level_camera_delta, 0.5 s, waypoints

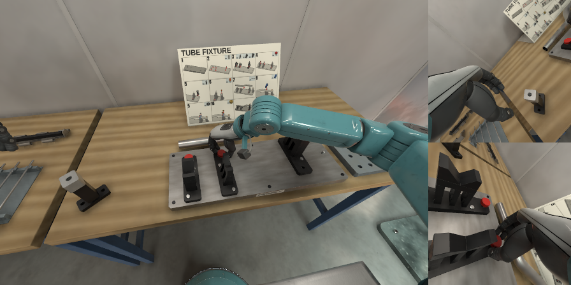R 25 426 336, 2 100 0, -80 1 60, 32, tips 15 23 124, 22 70 125, 4 70 125. L -409 239 175, 0 100 0, 0 0 -100, 47, tips 15 -16 125, 24 -77 126, 6 -78 125. Base. Camera 1337, 0 75 67, 100 0 0

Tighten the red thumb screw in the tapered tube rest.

R500498502498390501501t500500500i500501500m500500500 L500500500500500500501t500501500i500500500m500500500 B500500500
